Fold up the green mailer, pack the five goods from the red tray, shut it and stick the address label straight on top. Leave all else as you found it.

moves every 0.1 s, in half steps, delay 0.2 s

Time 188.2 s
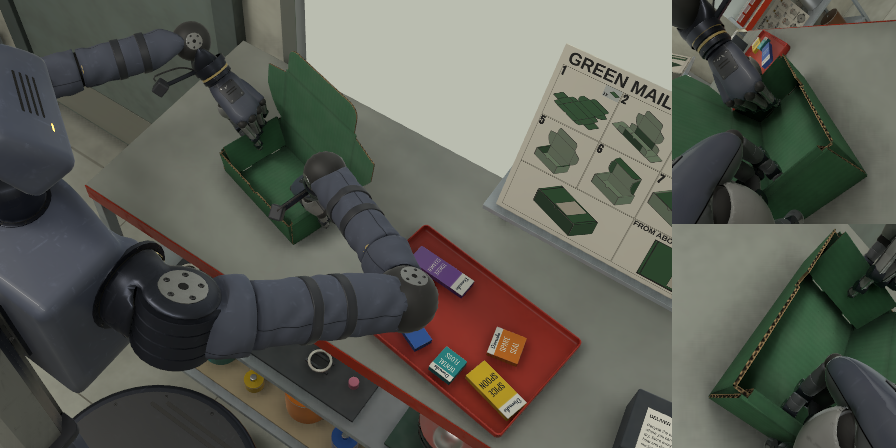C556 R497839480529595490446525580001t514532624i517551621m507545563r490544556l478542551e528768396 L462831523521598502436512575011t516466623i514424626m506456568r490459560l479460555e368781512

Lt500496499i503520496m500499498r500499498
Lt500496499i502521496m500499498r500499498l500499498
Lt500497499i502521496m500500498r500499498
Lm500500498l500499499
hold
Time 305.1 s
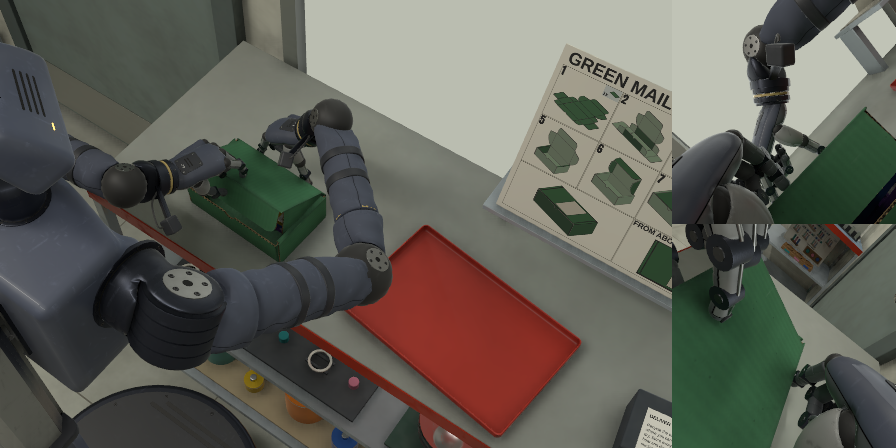C556 R480829504500600500422500563072t515488623i515606624m506543574r490540566l479539560e514780414 L458814483540586533427551455020t515479624i515431625m506457570r490460562l479461557e353795501

Li501506499m500499498l500499498
Li501505499m500500497r499499498
Lt500496500i500503500m500500498
Lt500497500i500502500
Lt500498500i500501500m500500501r500500501l500500501
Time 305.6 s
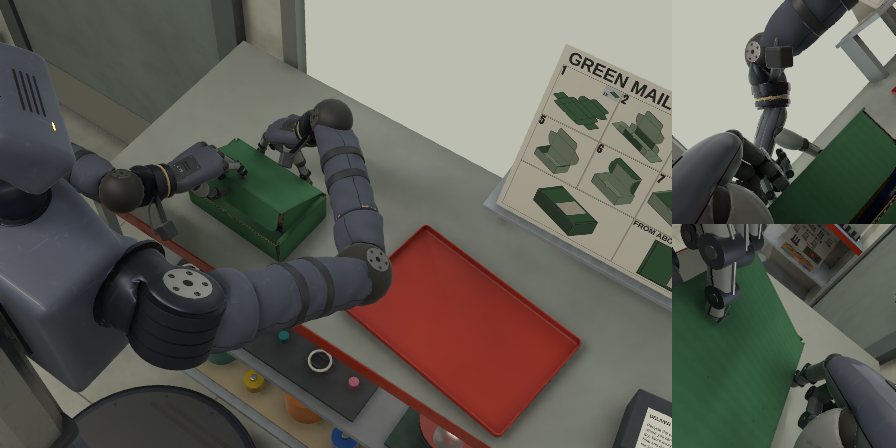C556 R480829504500600500422500563072t515488623i515605624m506543574r490540566l479539560e514780414 L458814483542584534427554457019t515478624i515431625m506456568r490459560l479460555e351795500

Lm500500502
Lt500499500i500501500m500500503r500501502l501501502
Li500501500m500500503r500501502
Lr500501502
Li500501500m500500502l500500501
Lr500500501l500500501
Ri501501499 Lt500499500r500500501l500500501
Li501500500m500500501r500500501
Lr500500501
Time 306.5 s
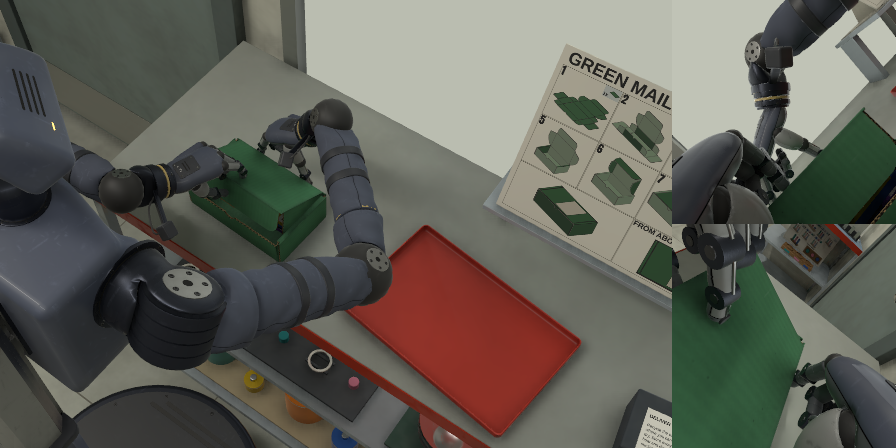C556 R480829504500600500422500563072t515488623i515605624m506543574r490540566l479539560e514780414 L458814483543584534427554458020t515478625i515430625m506457571r490459563l478461557e351795500

Ri501500500 Lm500500501l501500501
Ri501497501 Li500501500
Ri501495502
Ri500494502
Ri500493502
Ri500494502
Ri501495501
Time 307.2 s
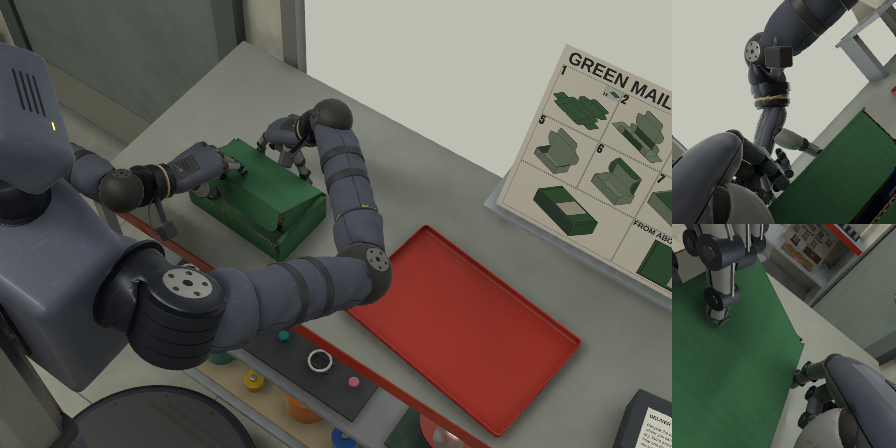C556 R480829504500600500422500563070t515488623i516602624m506543574r490540566l479539560e514780414 L458814483542584534427554457020t516478625i515430625m507457572r490459564l479461558e351795500

Ri501496501
hold
hold
Lm500500501
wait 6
L502510499503500497500t500499500
L499518498504502494500t500499500i500500501
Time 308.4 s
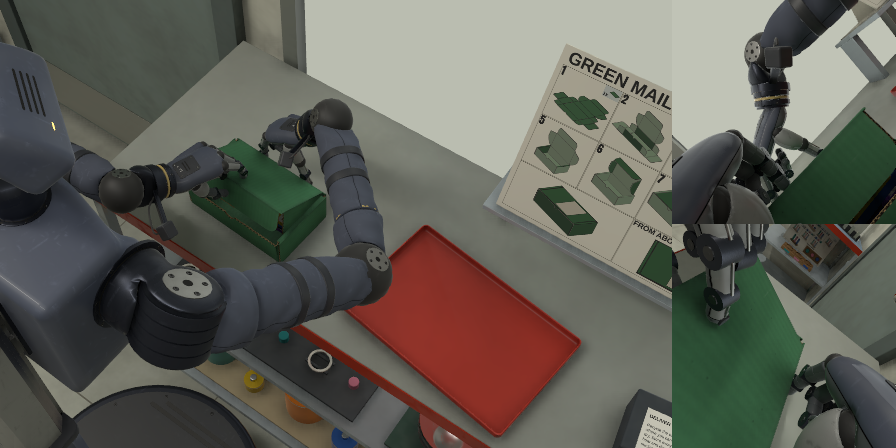C556 R480829504500600500422500563067t515487623i516595626m506543574r490540566l479539560e514780414 L458814483542584534427554457020t515478625i515430625m507457573r490459564l479461558e351795500

L496520495t500501500i500499500
L496518495499502498500
Ri501500500 L496514495492500507500t500502500i500499499
L495508493482498516500t500499500i500501500
L494504491479496519500t499504500i500496500e520492512
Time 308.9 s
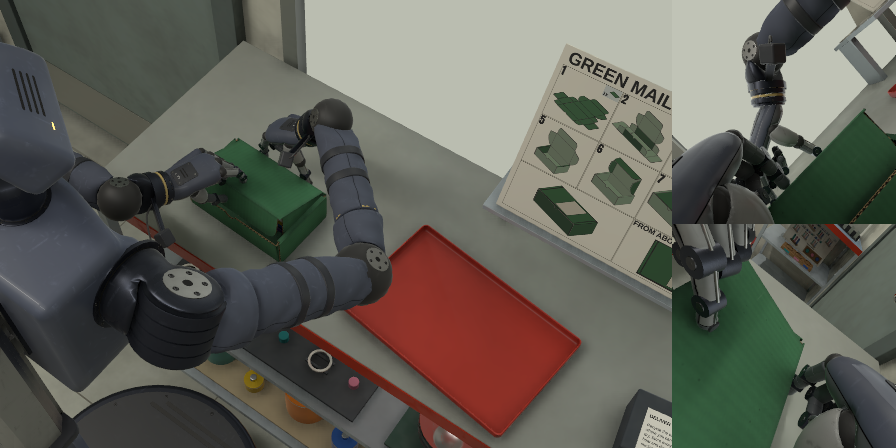C556 R480829504500600500422500563067t515487623i515595626m506543574r490540566l479539560e514780414 L457817482545582535428557459022t515480625i515428626m507457573r490459564l479461558e349796499

L493504492478496520500t499506500i500496500e520492513
Ri500502500 L491508493480498521500i501495500r500500501e520492512
L491510493485500521500m500500501l500500501
L493510492485500523500t500503499i500497499
L493512492486500525500t500505500i500497499r500500501
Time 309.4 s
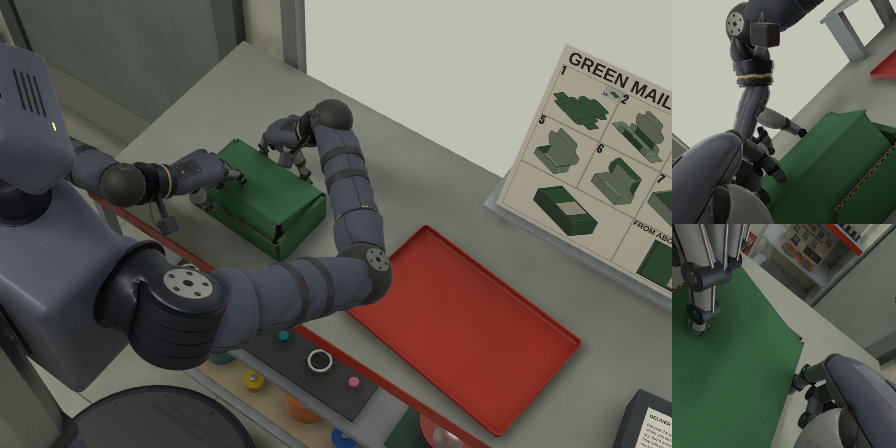C556 R480829504500600500422500563067t515487623i516596626m506543574r490540566l479539560e514780414 L455819479531593520422537449032t515485625i515419626m507457573r490459564l479461558e353795501

L493516492483500528500i500497499
Ri499502499 L495518493483500528500t500504500
Ri499507498 L496518495487500522500
Ri499508498 L496514495492500512500i501503501
L497510497496500506500i501504501
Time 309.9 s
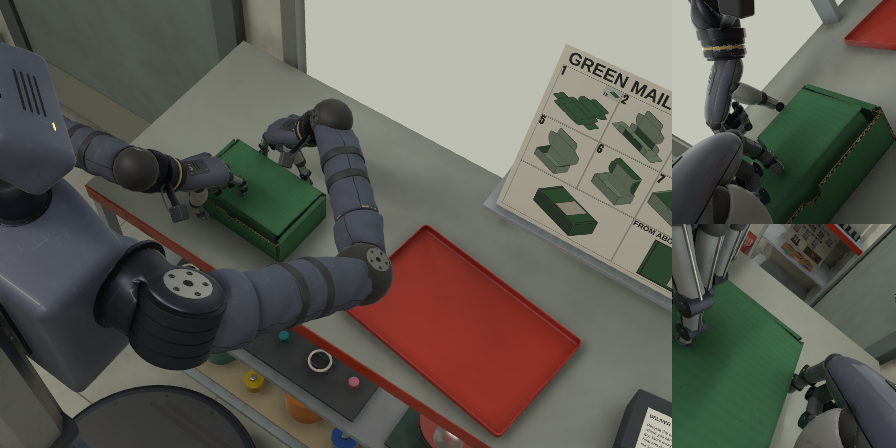C556 R480829504500600500422500563068t515487623i516597626m506543574r490540566l479539560e514780414 L452823477509599506417511445042t515491625i515410624m507457574r490459566l479461559e360793503

L497510497i501505501
Li501507501
Li501509501
Li501510501
Li501510501
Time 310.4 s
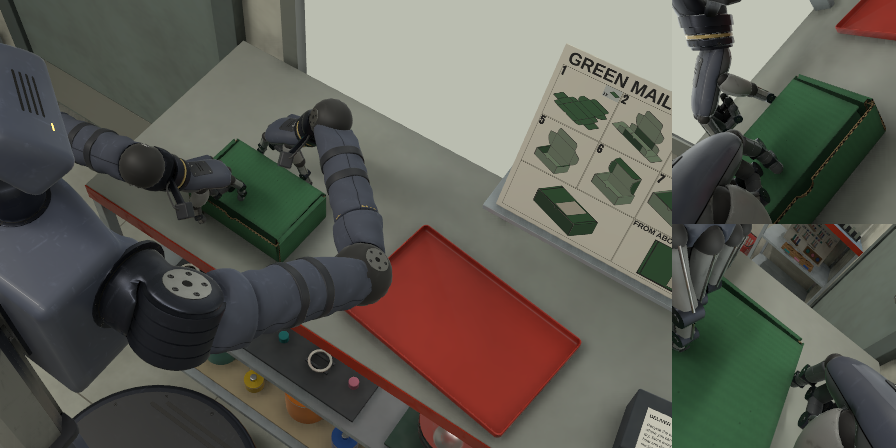C556 R480829504500600500422500563072t515488623i515605624m506543574r490540566l479539560e514780414 L452824476504600503417505445044t515492624i514409625m507457574r490459566l479461559e361793503

L497510499i502511501
Li502512501
Li502512501
Li502513501
hold
Li502514500
hold
Li502514500
Li502514500
hold
hold
Li502514499
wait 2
Li501511500
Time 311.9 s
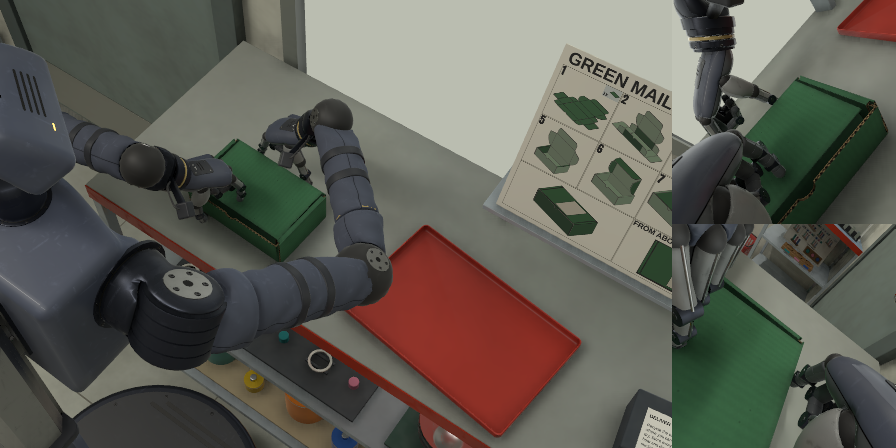C556 R480829504500600500422500563072t515488623i515605624m506543574r490540566l479539560e514780414 L452824477505600503417506445041t515492624i515414626m507457574r490459566l479461559e361793503

Li501510500
hold
Li500509500
hold
Li500508500
hold
Li501507500
hold
Li501506500
hold
hold
Li501505501
hold
hold
Li501505500
Li501504500
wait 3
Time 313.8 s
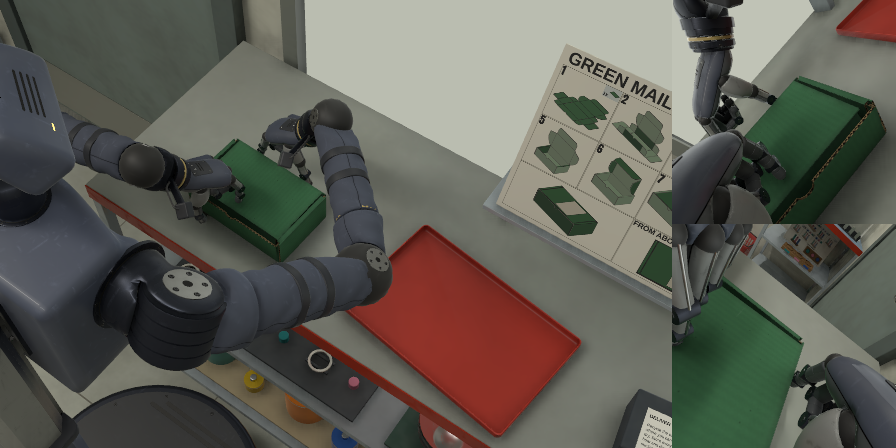C556 R480829504500600500422500563072t515488623i515605624m506543574r490540566l479539560e514780414 L452824476505600503417505445040t515492624i515415625m507457574r490459566l479461559e361793503

Li501503500
hold
hold
Li501503500
hold
Li501502500
hold
hold
hold
Li500502501
hold
hold
hold
hold
hold
hold
hold
Li501501500
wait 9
Li501501501
hold
hold
hold
hold
hold
hold
hold
Li501500500
hold
hold
hold
hold
hold
Li500500499
Li500500499
Li500501500
Li500500501
hold
hold
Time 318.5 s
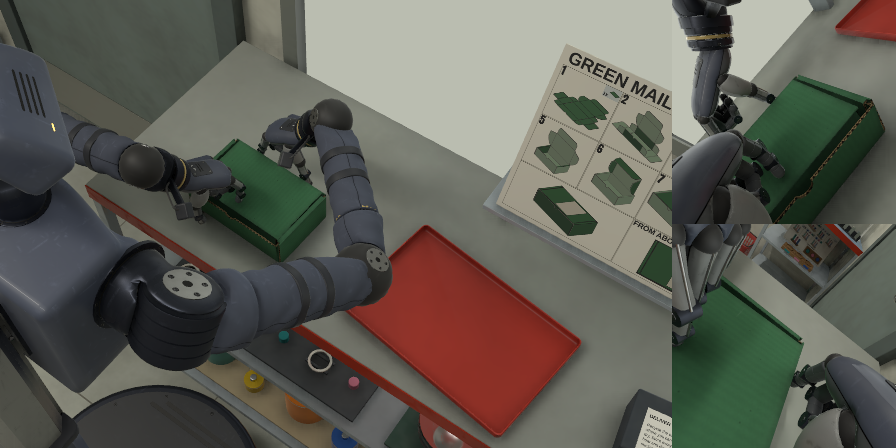C556 R480829504500600500422500563072t515488623i515605624m506543574r490540566l479539560e514780414 L452824476504600503417505445041t515492624i515414625m507457574r490459566l479461559e361793503

R503496503 L499510503
R506466509 L499500503i501501501
R508432514 L499488503
R505410513 L499476503
R502404506502500499500t500503501i500498501 L499466498e515484511
R505420490513506495500 L499462496i499500499
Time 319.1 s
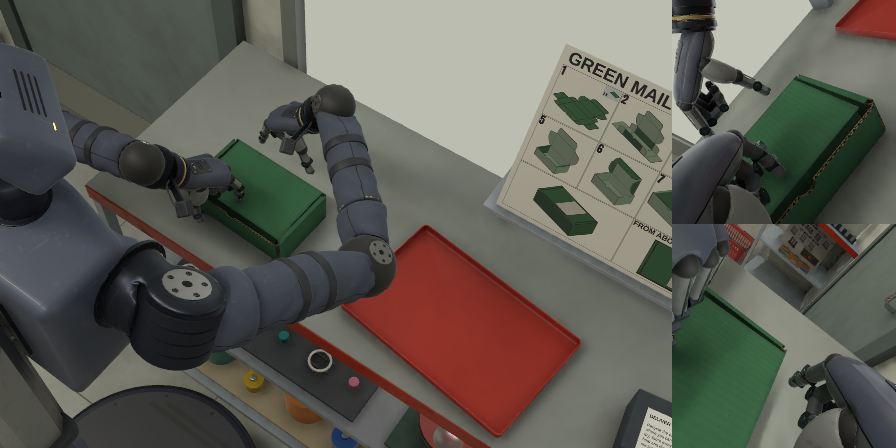C556 R481819506500600500422500563072t515488623i515605624m506543574r490540566l479539560e515777415 L451823476503600502417504445041t515492624i516415626m507457574r490459566l479461559e361793503

R512444470525510492500t500505501i500497501e532504440 L501462497
R520464443531512492500t500507502i500496502e540516405 L502464499
R529472422533514491500t500505501i500495501 L502466499i500501500
R536476406533514491500t500506501i500494501r500500499 L500474500500504500500t500499500i500500501
R537480397531512492500t500501500i500500499r500501500 L501482502499510498500t501500500i500501500
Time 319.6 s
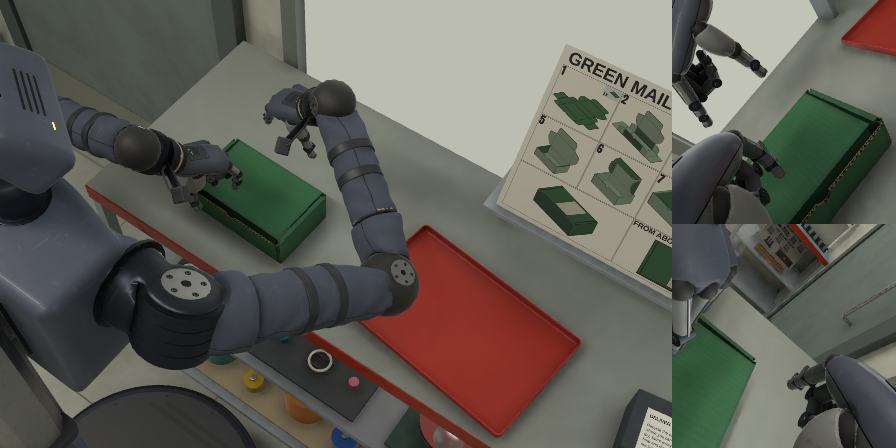C556 R485802499506598519427492568063t515494625i515601625m506543574r490540566l479539560e523773405 L451813476503600502417504445041t515492624i515415625m507457574r490459566l479461559e365790506

R537484393529512491500t500502500i500502499 L501488504501512497500t500495500i500506500
R539488392527512492500t500502499i500504498 L500492506501512497500t500497500i500502500
R541492396528512493500 L502492510501512497500t500493500i501506500
R542496400527510492500t500503499i500500498 L501492514501512497500t500499500i500499500
R546498404523508489500t500501500i500501499 L500492515501512497500
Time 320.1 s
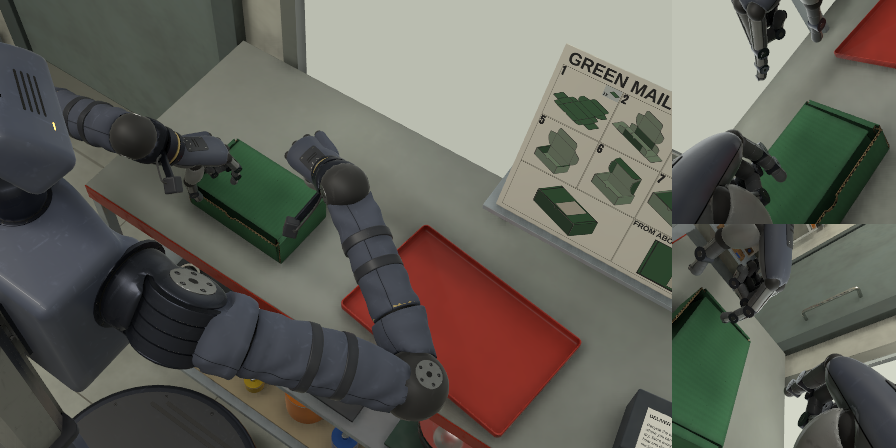C556 R496797472517588544434477572054t515499625i515593627m506543574r490541566l479539559e530771365 L452809477505600502412505453036t515488624i515419625m507457574r490459566l479461559e364787508

R551496411518504486500t500507501i501500500m500500499r500500499l500500499 L500492517500512496500t500501500i500499500
R549496423506496483500t500503500i500502499m500500501r500499500l500499500 L500492517499510498500
R547496430493490477500t500503500i500499499l500500501 L500494517499510498500t500499500i500502500
R549498429486486475500t500499500i500498500m500500501l500500501 L503494518501510497500t500496500i500504500
R552500424483482474500t500508500i500495501m500500499r500500499l500500499e467430461 L504494522501512497500t500499500i500501500
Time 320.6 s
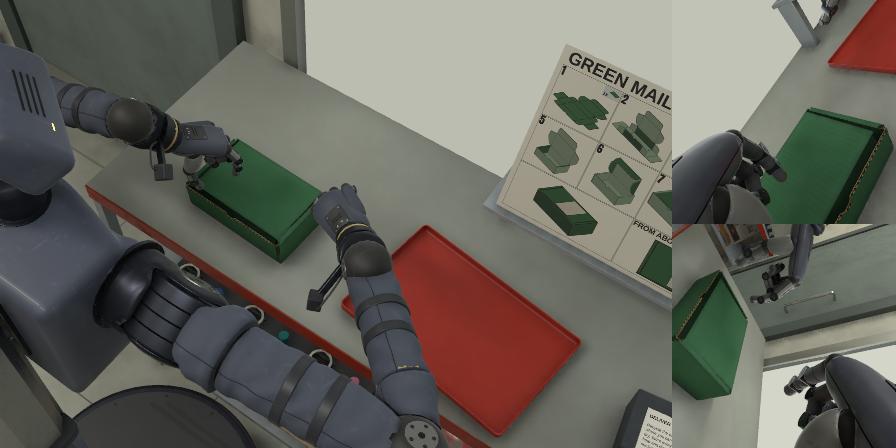C556 R510795449529577556432475569049t515505625i515594626m506543574r490540566l479539559e525746332 L452807481507600502408507463034t515487624i515420625m507457574r490459566l479461559e359783510

R551502417483482472500t500501500i500497500m500500499r500501500l500500499 L502492523499512498500t500496500i500504500
R551502411483482472500t500501500i500500499 L501492523499512498500t500499500i500501500
R554506408483480472500i500501499l500500501 L501494523500512496500t500497500i500503500
R557506411483480472500t499500500i500498500m500500501 L501496525500512496500t499500500i500501500
R555504411483482472500i500496500 L502496527501512497500t500497500i500503500
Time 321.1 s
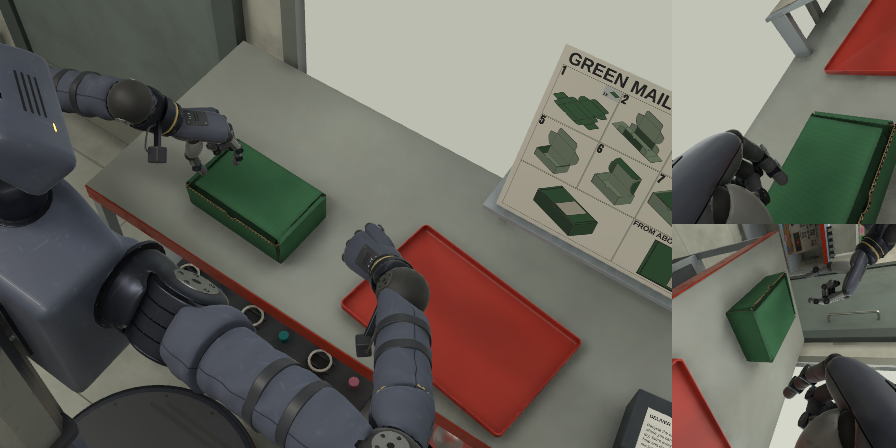C556 R524796427540577551420503559045t515507625i515591626m506543574r490541566l479539559e515726320 L453805487509600502404509473029t515484624i515423625m507457574r490459566l479461559e354779512

R555504411482482471500t500502500i500496500 L502494527501512497500t500499500i500501500
R555504411482482471500i499497500 L501494525501512497500t500497500i500503500
R557506411483482472500i500498500m500500499l500500499 L500496526501512497500t500499500i500501500e481478505
R559506410483482472500t500508500i500492500m500500497r500500498l501500498e468490478 L500498526501512497500t500497500i500503500
R560508412483482472500t500502500i500497500m500500499r500499500l501500500 L500498526499512498500t500499500i500501500
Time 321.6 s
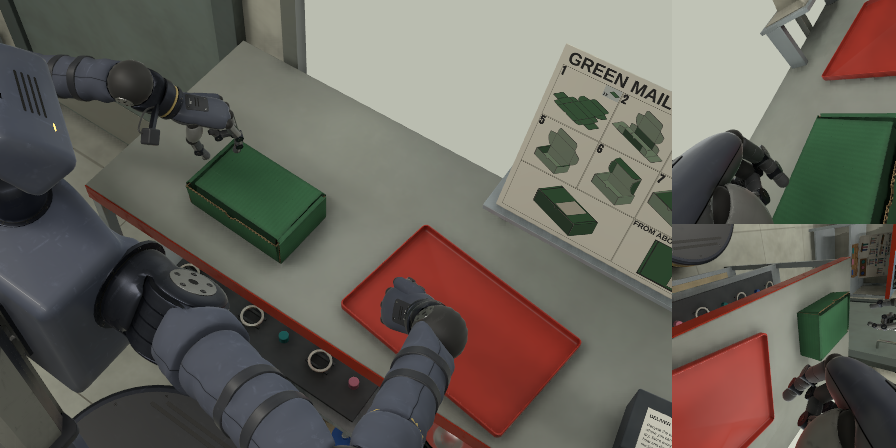C556 R540797403551571548415533542042t515508625i515586626m506543575r490541566l478539560e504717312 L453804494512599501402512484024t515481624i515426625m507457574r490459566l479461559e348775514

R561508416482484471500t500509499i500492499m500500499r500500498l500500499 L501498525499512496500t500497500i500503500
R564508417482484471500t500499500i500501500m500500502r500500501l500500501 L501498525500510496500t500499500i500501500
R562512417483482472500 L500500526501510497500t500497499i500503499
R562514417483482472500t500498500i500502500 L498498522501512497500t500499500i500501500
R562516422482484471500t500499500 L499498520501512497500t500498500i500503500
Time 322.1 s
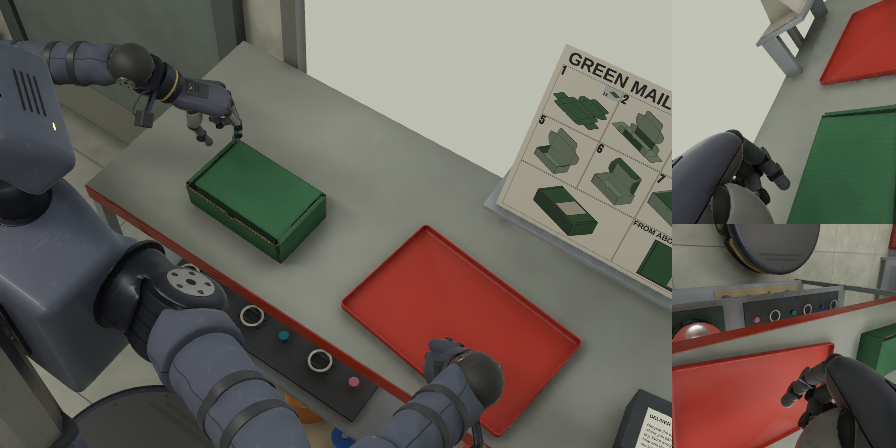C556 R558798381562563547422559522033t515514624i515580625m506543574r490540565l479539559e497715308 L453803501515599500401515495021t515479624i515429625m507457574r490459566l479461559e344771514

R564516428482484471500t500501500e498512494 L499498520501512497500t501492499i501508499m500500498r500500498l500500499
R564516434482482471500 L497500520499512498500t500499500i500501500m500499500r500501500l500501500
R563518436483482472500i500499500 L495500521499512498500t500492498i500507498m500499499r500500499l500500499
R561516437483484472500t500503500i500496500m500500499 L494502522499512498500t499499501i499500501m500500502r500500501l500500501
R562510439482484471500t500508499i500492499m500500497r500500498l500500498 L491502525499512498500t500497500i500503500m500500501
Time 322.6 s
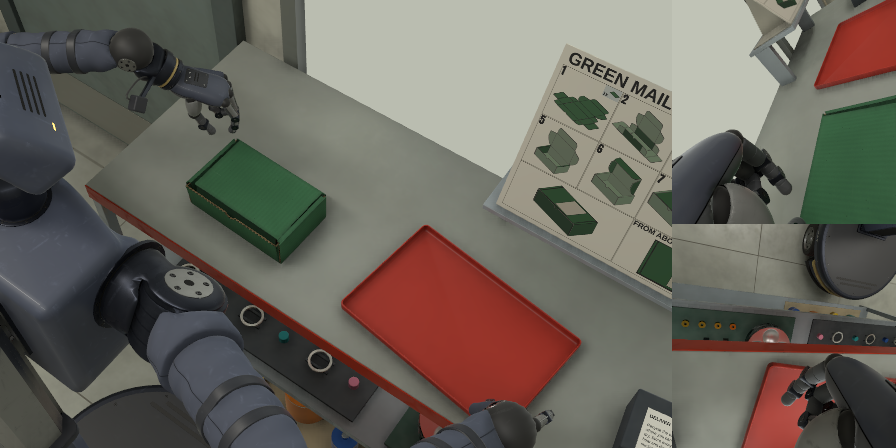C556 R575802361569553549440580499034t515513625i515581625m506543575r490540566l479539560e496718306 L453803506517599499402517506013t516473624i516434625m507457573r490460565l478461559e342769515

R559510442482482471500t500503500i500497500m500500499r499500500l500501500 L486504525499512498500t500493499i501507499m500500498r500500498l501500498
R558512445483482472500t500499500i500501500m500500501l500500501 L485506523499512498500t500500501i500501500m499500500r500500501l501500500
R559512453485484472500t500497500r500500501l500500501 L485510523499512498500t500496499i500504499m499500500r500500499l501500500
R558512462484484470500t499500500i500500501 L487510522499512498500t500500501i500500501m500500502r500500502
R560522472491486471500t500504500i500496500 L485510521499512498500t500497500i500502501r500500501l500500501
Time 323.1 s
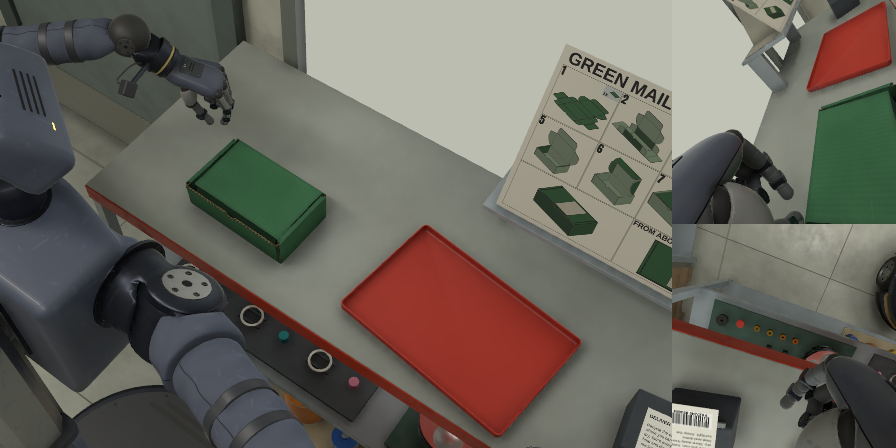C556 R592805346573542554464591478029t515516624i515577625m506543574r490540566l479539560e499723307 L450804512518598496403519517005t515468624i516439625m506457573r490460565l479461558e339767514

R562542482501490476500t501510499i501490499m500500498r500500498l501500498 L482512520499512498500
R558554494510496483500t500504500i500496500m499500500r500500499l501500500 L484512519499512498500t500496500i500504500
R547560505515500488500t500499500i500502500m500500501r500500501 L487510516500510500500i500505500
R539560512514500492500m500500501r500500501l500500501e539554534 L488510513500508500500t500497500i501505500
R530544510510500494500e534534532 L491508510500506500500t500497500i501505500e496494501
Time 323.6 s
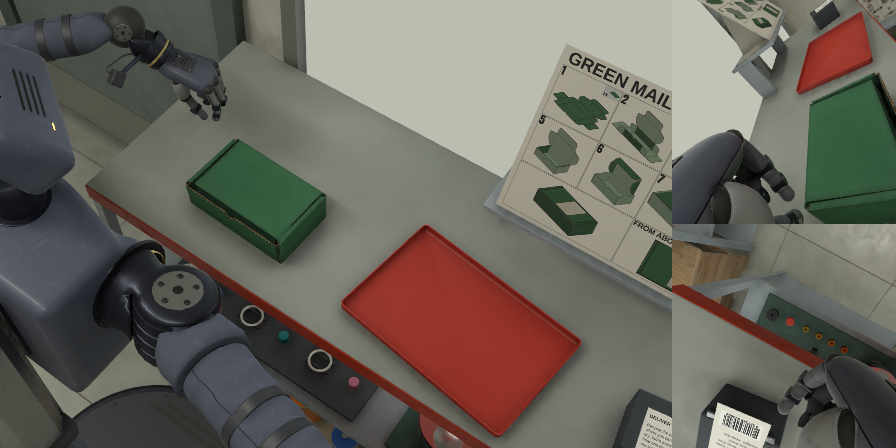C556 R608814341575526561487596476020t515522624i515571625m506543573r490540565l479539559e506736310 L445807518520598494406521528000t515465624i516442625m506456574r490460566l479461560e337768513

R515520505 Lt500497501i501505500e498494501
Lt499497500
R497500499 Lt500496500
Lt500495498i500505498
Lt501488496i502511496m500500497r500500498l500500498
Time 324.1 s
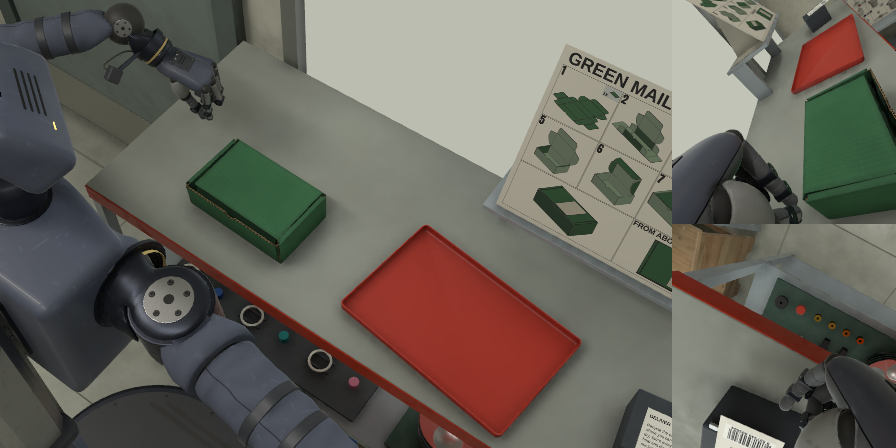C556 R613822343576519562490598482025t515519624i515575625m506543574r490540566l479539560e512744315 L444808519519598493407520531000t515461625i517449626m506456574r490460566l479461560e337768513

Li502510496r500500497
L499500503t501489497i501507498m500500497r500500497l501500497
Li500506498m500500497r500500497
Lt501490498i500504499m500500498r500499498l500499498
Lt501494499i500501500m499500500r500499500l500499500
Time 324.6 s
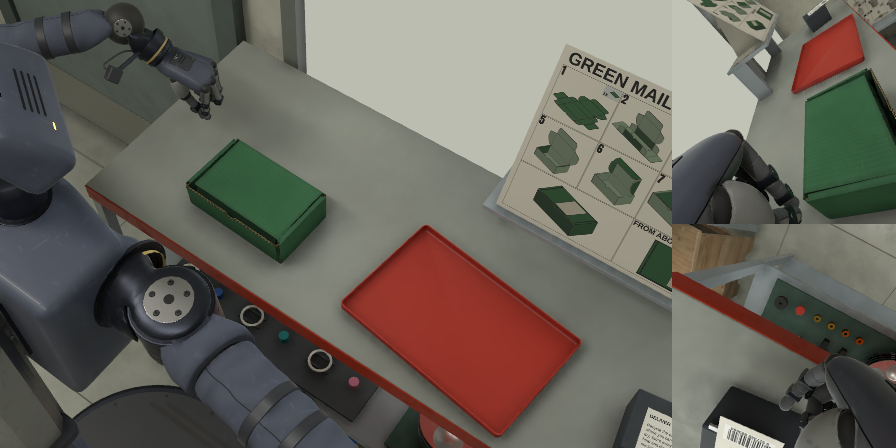C556 R613822343576519562490598482025t515519624i515575625m506543574r490540566l479539560e512744315 L444808519519598493407520531000t515462625i518452625m506456571r490460563l479461557e337768513

Lt501492498i501504499m500500502r500500501l500500501
Lt501487495i501510496
Lt502480492i503518492m500500498r500500498l500500498
Lt501494498i501504499m500500497
Lt501498500i500499501m500500499r499500500l501500500
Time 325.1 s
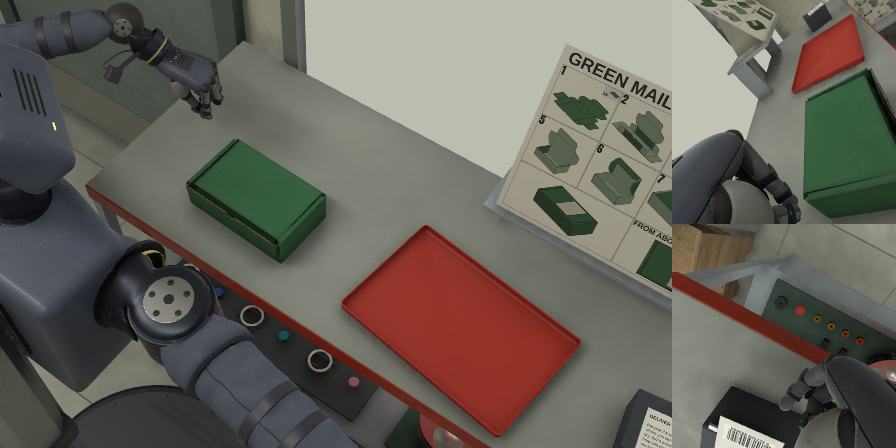C556 R613822343576519562490598482025t515519624i515575625m506543574r490540566l479539560e512744315 L444808519519598493407520531000t514460625i517450625m506456571r490460563l479461557e337768513

Lt503480492i503518492m500500499r499500500l501500500
Lt503479492m500500498r500499498l500499499
Lt502482493i502516493m500500497
Lt503482493i502516493r500499497l500499498
Lt504480492i502519492m500499498r500499498l500499498
Lt504479491i499519491m500499498r500499498l500499498
Lt504497499i497504498
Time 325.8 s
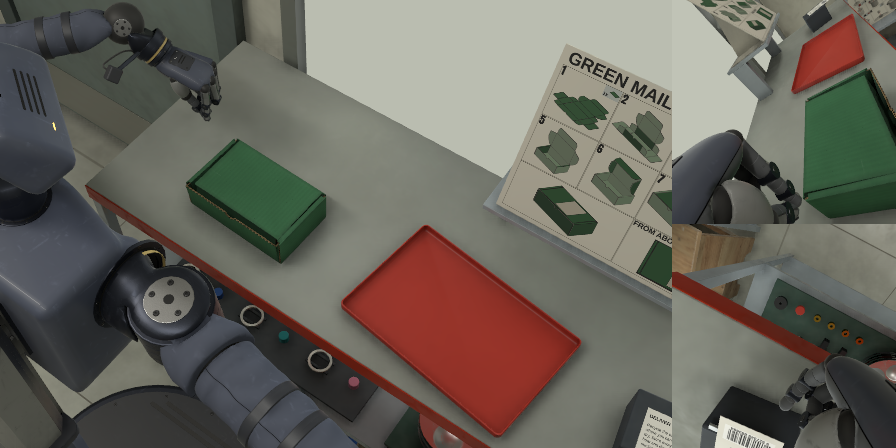C556 R613822343576519562490598482025t515519624i515575625m506543574r490540566l479539560e512744315 L444808519519598493407520531000t513457624i522451625m506456566r490458559l478459554e337768513

Lt507503502i499495502m500501503r500501502l501501502
Li499494502m500501506r500502505l501502504
Lt509481492i503517492m500501504r500501503
R503502503502500499500t500501500 Lt509482493i503516493m500499499r500499499l500500499
R515508511507502502500t500506500i500495500m500500499r500500499l500500499 Lt507503501i499495501m500500498r500499498l500499499
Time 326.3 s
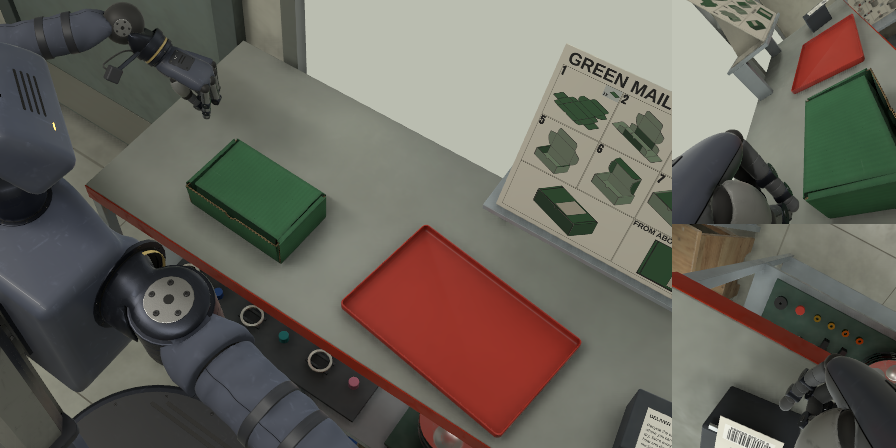C556 R613822343576519562490598482025t515519624i515575625m506543574r490540566l479539560e512744315 L444808519519598493407520531000t508456623i517453624m506456568r490459560l479460554e337768513

R527510519512502502500t500501500i500499500m500501500r499500500l501500500e536502537 Lt507504502m500500501r500500501l500500501
R531508524512502502500t500505499i500496499m500500499r500500499l500500499e550490551 Lm500501504r500501504l500501503
R530510527511502500500t500503500i500496500m500500501r500500501l500500501 Lm500500505r500501505l500501504
R525508525510502498500i500497500
R514504514i500498501 Lm500500502
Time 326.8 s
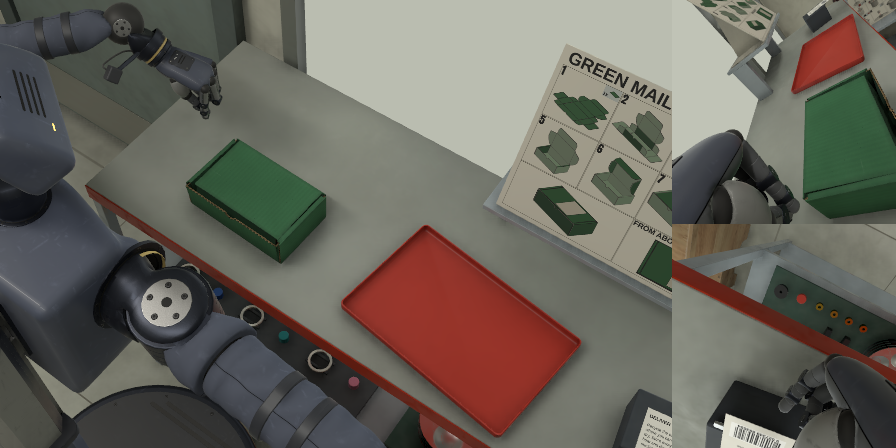C556 R618823347576516563489599488021t515522624i515573625m506544574r490540566l479539559e518744322 L444808519519598493407520531000t508457623i518455624m506457570r490459562l478460556e337768513

R503502503t500502500i500498500r500500499 Lr500500501l501500501
Rt500499500i499500500r500500499 Lm500500501
Rt500504500i500495500
hold
Rt500504500i500495500
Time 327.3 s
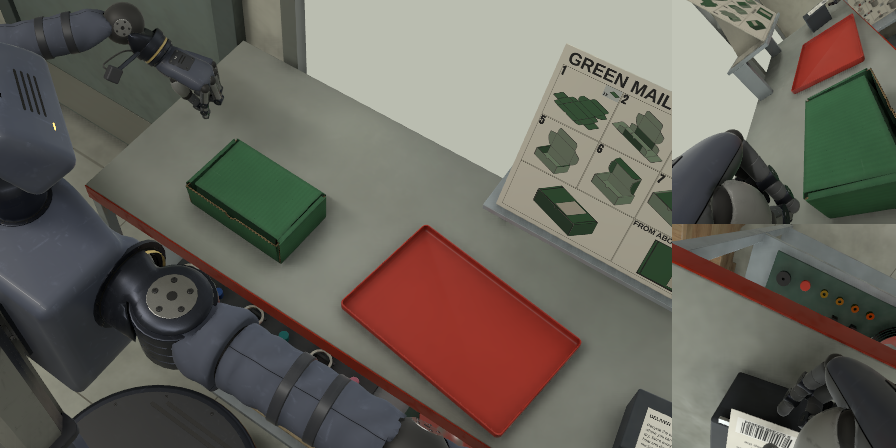C556 R621824350577513563489599493015t515526624i515569625m506543574r490540566l479539560e524743330 L444808519519598493407520531000t508457623i518455624m506457573r490460565l479461559e337768513

Rt500504500i500495500
Ri500495500
Rt499503500i500495500
Rt500504500i501494500
Rt500504500i501494500
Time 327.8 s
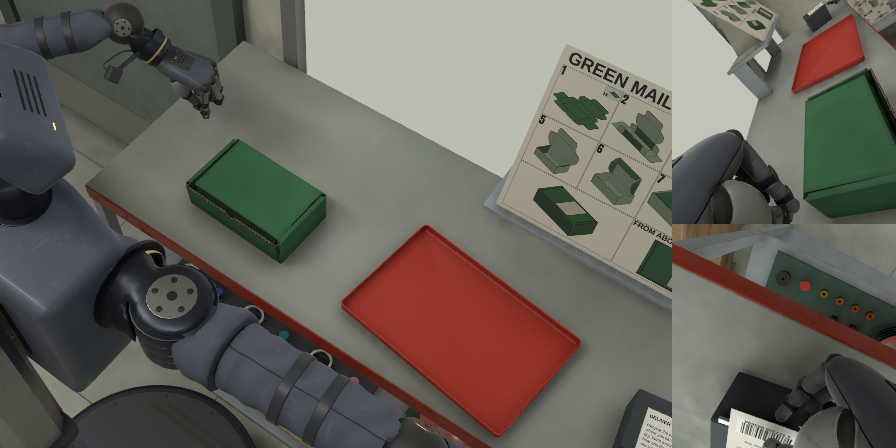C556 R621824350577513563489599493007t515531624i515562626m506543574r490540566l479539560e524743330 L444808519519598493407520531000t508457623i518454624m506457574r490459566l479461559e337768513

Rt500504500i501494500
Rt500504500i501494500
Rt500504500
Rt500504500
Rt500504500
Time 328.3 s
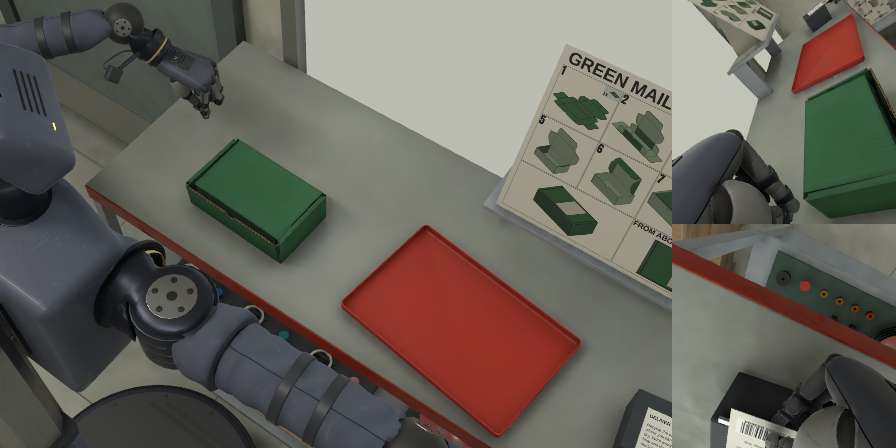C556 R621824350577513562489599493000t515536624i517554626m506543574r490540566l479539560e524743330 L444808519519598493407520531000t508457623i518454624m506457574r490459566l479461559e337768513

Rt500503499i500495499l500500499
Rt500508497i501490496m500500497r500500498l500500498
Rt501513495i502484494r500500497l501500497
Rt501515494i502487495m500500497r500500497
Rt502516494i502489496m500500497r500500497l501501497
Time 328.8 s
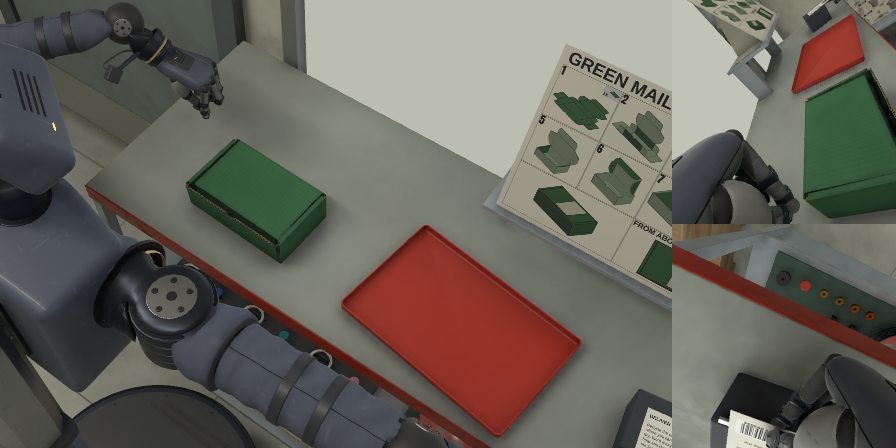C556 R621824350577513562489599493000t515538625i517550625m506544574r490540565l478539559e524743330 L444808519519598493407520531000t508457623i518454624m506457574r490459566l479461559e337768513

Rt502515495m500500497r500500497
Rm500500497r500500497l500500498
Rm500500497r500500497l500500498
Rm500500497l500500498
Rm500500497r500501497l500501498
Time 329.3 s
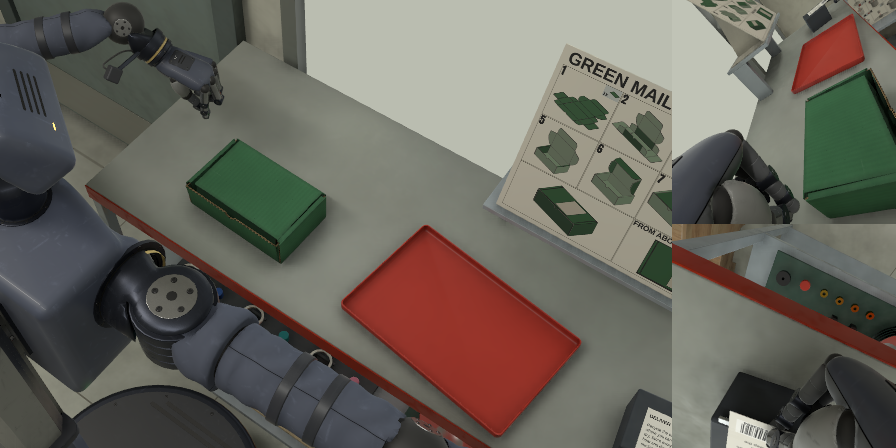C556 R621824350577513563489599493000t515538624i517549625m506544568r490540560l479540555e524743330 L444808519519598493407520531000t508457623i518454624m506457574r490459566l479461559e337768513

hold
Rm500501497l500501498
hold
Rr499501499l500501499
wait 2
Rr500502499
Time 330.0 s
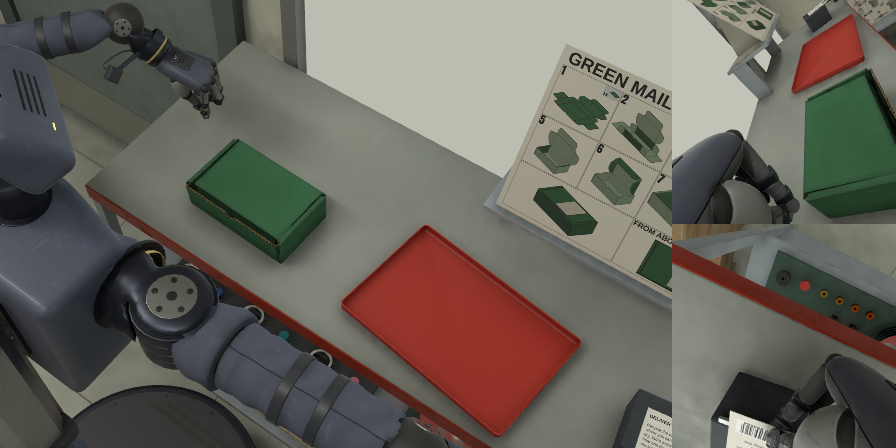C556 R621824350577513563489599493000t515538624i517549625m506545563r490542556l478542551e524743330 L444808519519598493407520531000t508457623i518454624m506457574r490459566l479461559e337768513

Re497504497
hold
hold
hold
hold
Re501500502
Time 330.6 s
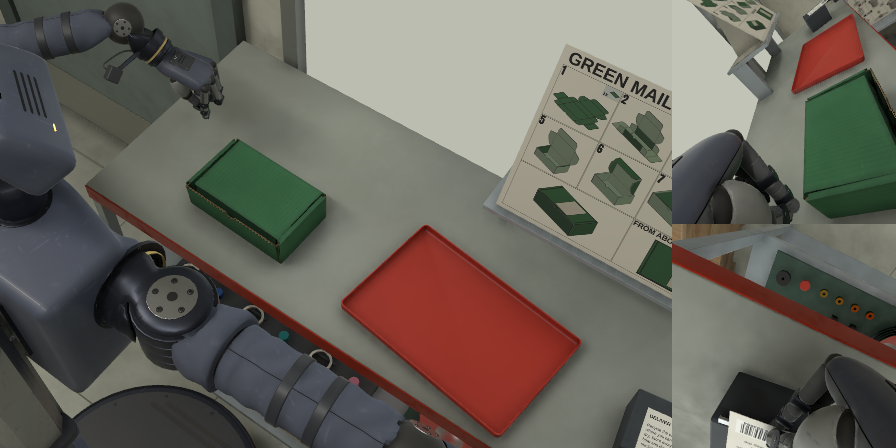C556 R621824350577513563489599493000t515538624i517549625m506545563r490543556l478542551e523744329 L444808519519598493407520531000t508457623i518454624m506457574r490459566l479461559e337768513

Re501500502
Re499500503
Re500504500
Re499502498
R500498500e499500496
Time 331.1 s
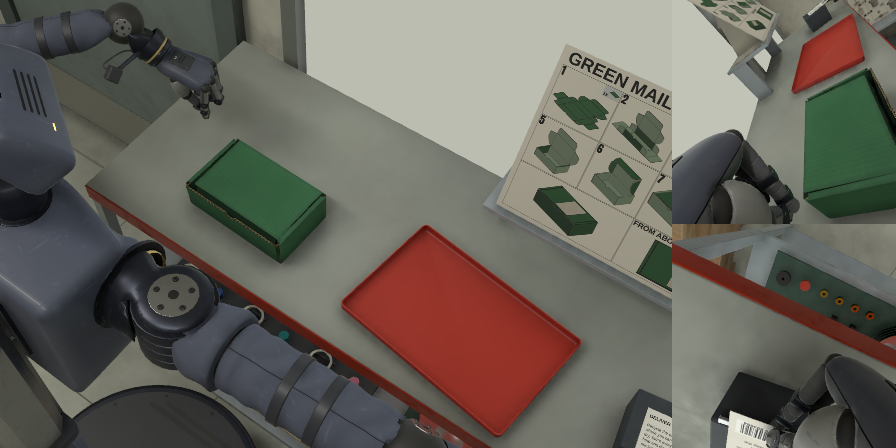C556 R621824350577513563489599493000t515538624i517549625m506545563r490543556l478542551e523744329 L444808519519598493407520531000t508457623i518454624m506457574r490459566l479461559e337768513

R499486498
R496472495501500502500t502515494i502490496e482490477
R493454488500500504500
R484442482498500507500e486446480 Le498498501
R467434487499502509500
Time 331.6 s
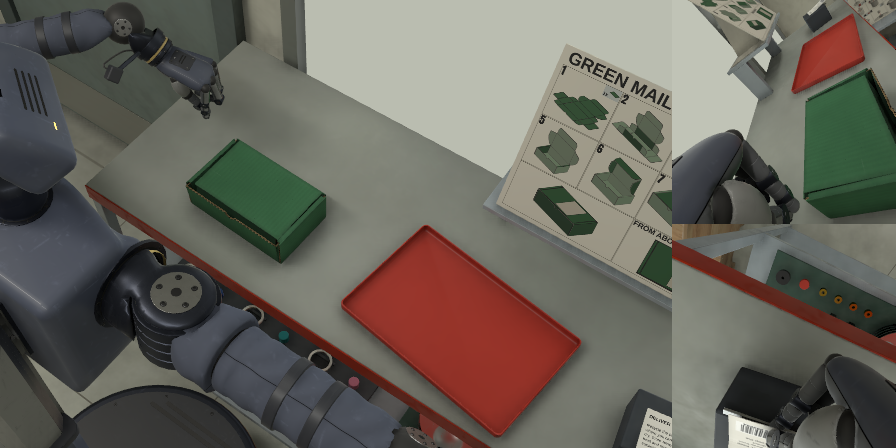C556 R621821350577514563488599493000t515539624i518549625m506545563r490543556l478542551e522743327 L444808520519598493407520531000t508457623i518454624m506457574r490459566l479461559e337768513

R444424499500500511500
R422414520499500509500
R403420543498500507500
R396442563
R410478561500500500500
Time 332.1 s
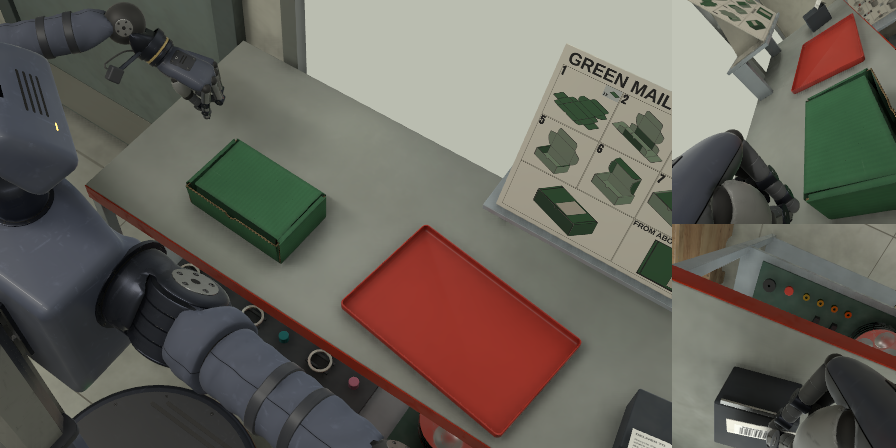C556 R611810346578518560482598494000t515538624i518548625m506545563r490543556l478542551e515731319 L444808519519598493407520531000t508457623i518454624m506457574r490459566l479461559e337768514

R423498556502502499500
R426502557500504500500
R425502560
R424500564500502500500
R428500563500502500500
